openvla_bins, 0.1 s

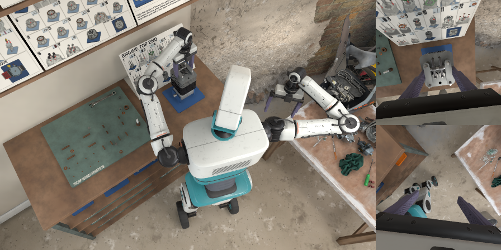R 480 -68 1484, -7 62 79, 97 23 -9, 128. L -22 -293 1517, -2 45 89, 81 -52 27, 83. Base. Camera 1465, 2 -45 -89

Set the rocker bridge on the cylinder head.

128 128 128 128 128 128 255 128 128 128 128 128 128 195 128 128 128
